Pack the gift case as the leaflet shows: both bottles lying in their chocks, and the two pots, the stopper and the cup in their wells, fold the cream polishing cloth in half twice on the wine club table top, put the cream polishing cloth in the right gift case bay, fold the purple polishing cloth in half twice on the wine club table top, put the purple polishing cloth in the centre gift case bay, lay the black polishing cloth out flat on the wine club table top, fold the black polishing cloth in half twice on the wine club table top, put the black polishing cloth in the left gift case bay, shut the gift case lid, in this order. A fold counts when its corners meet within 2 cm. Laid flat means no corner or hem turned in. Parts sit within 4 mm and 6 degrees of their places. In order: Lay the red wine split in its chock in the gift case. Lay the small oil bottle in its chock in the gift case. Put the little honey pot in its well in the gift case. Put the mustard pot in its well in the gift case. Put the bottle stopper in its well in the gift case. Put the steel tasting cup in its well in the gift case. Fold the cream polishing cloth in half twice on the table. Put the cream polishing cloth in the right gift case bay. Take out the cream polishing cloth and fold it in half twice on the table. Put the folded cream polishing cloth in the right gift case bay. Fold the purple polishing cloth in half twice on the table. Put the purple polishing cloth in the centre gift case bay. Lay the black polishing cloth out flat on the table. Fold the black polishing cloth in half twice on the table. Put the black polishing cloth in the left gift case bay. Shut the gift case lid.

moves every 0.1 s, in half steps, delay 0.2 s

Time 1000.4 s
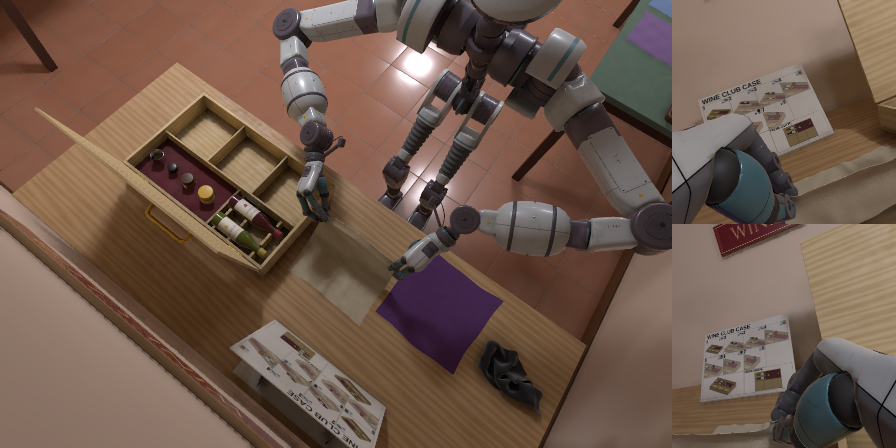C566 R514811392543558431433470432000t520549654i530565655m506564655e483789560 L568811351461592492557531576000t520452654i530438655m506440654e712732354

B462501500
B450501500
B444501500
B446501500
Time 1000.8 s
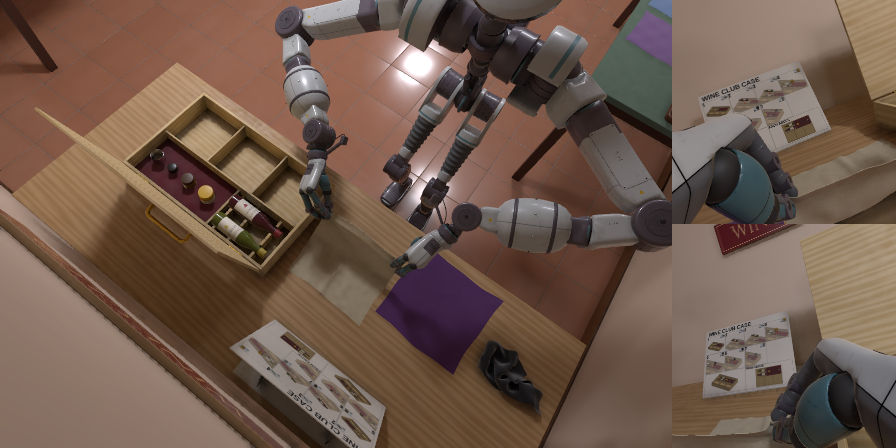C566 R517812397544558431433471432000t520549654i530565655m506564655e487788566 L572812356462592492557530576000t520452654i530438655m506440654e717732360

B455501500
B470501500
B487500500
hold
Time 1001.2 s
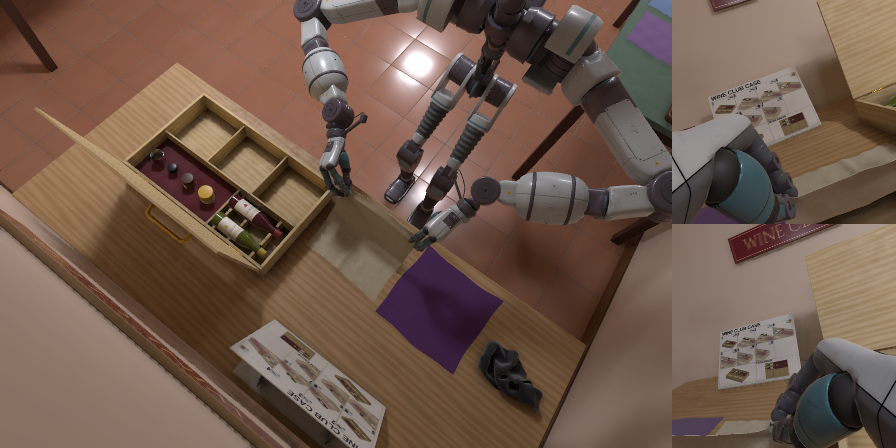C566 R532810417543558431433469433000t520549654i530565655m506564655e501789583 L587810375461592491557532576000t520452654i530438655m506440654e730732378

hold
hold
hold
hold
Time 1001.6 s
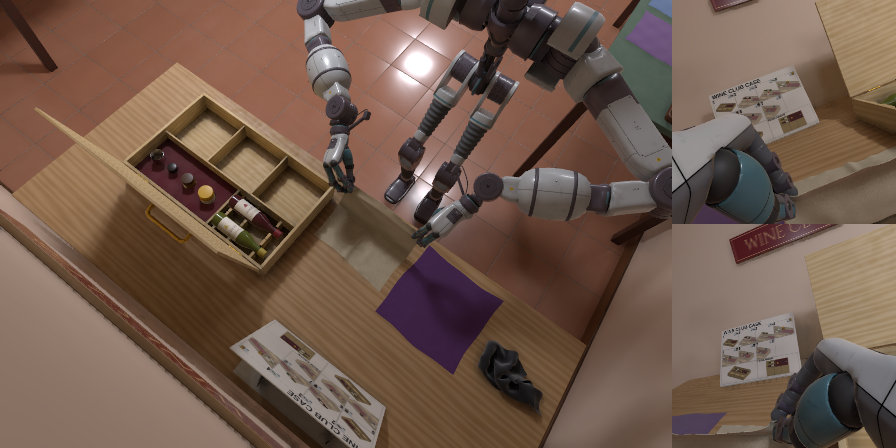C566 R533811418543558431433470432000t520549654i530565655m506564655e503789586 L588811377461592492557531576000t520452654i530438655m506440654e732732380

hold
hold
hold
hold
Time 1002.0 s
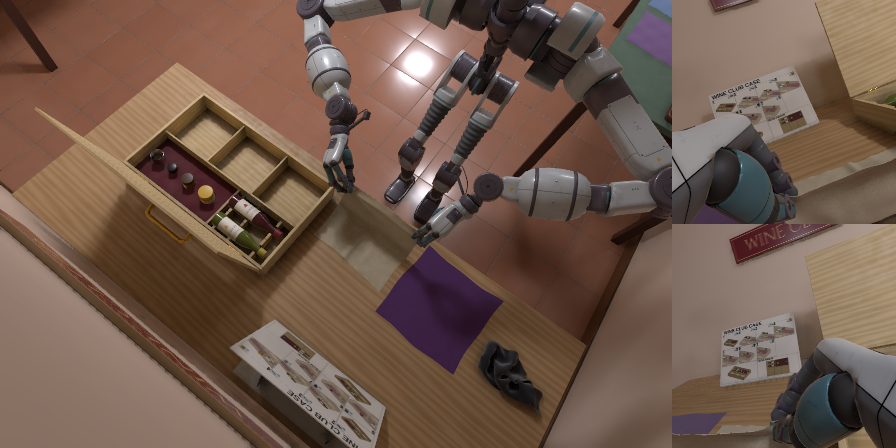C566 R533810419543558431433470432000t520549654i530565655m506564655e503788586 L588810377461592492557531576000t520452654i530438655m506440654e732732380

hold
hold
R500500500
hold
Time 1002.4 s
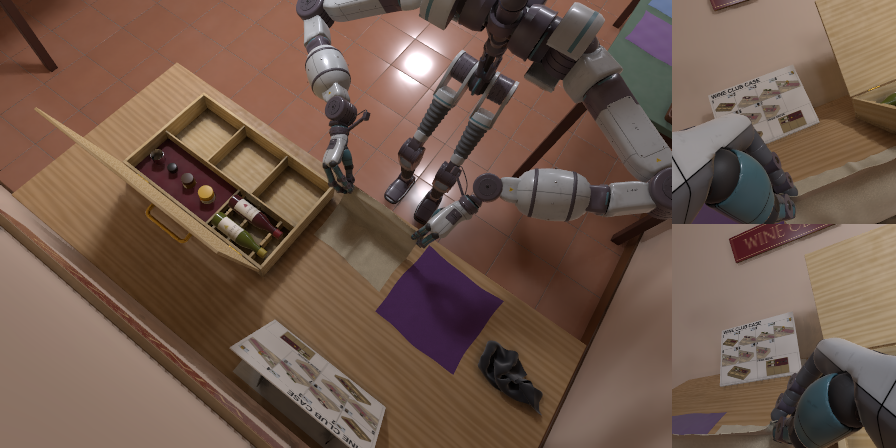C566 R533811418543558431433470432000t520549654i530565655m506564655e503788586 L588811377461592492557531576000t520452654i530438655m506440654e732732380

hold
L500500500
hold
R501502502 L501502502
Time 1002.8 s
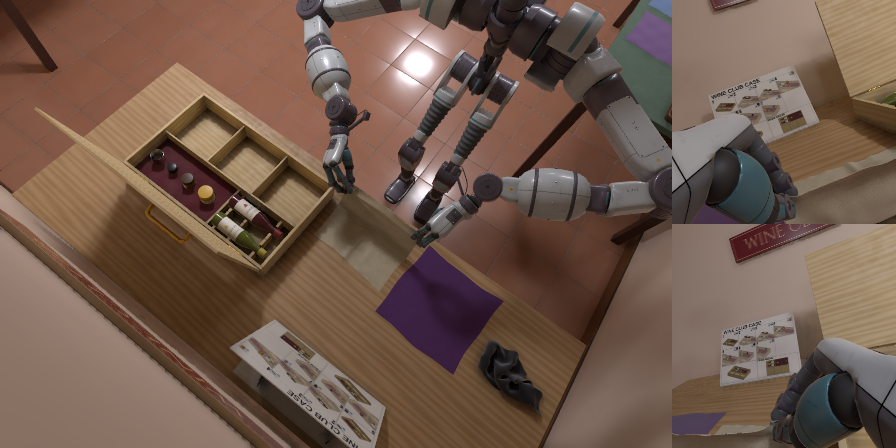C566 R533811418543558431433470432000t520549654i530565655m506564655e503789586 L588811377461592492557531576000t520452654i530438655m506440654e732732380

R505508506501502504500 L504508505498500501500
R508514511502502506500 L507514510497500502500
R511520515501504509500 L511518515497500502500
R513522515503504510500 L514520517495500504500
R516526518504504512500 L516524518495500504500
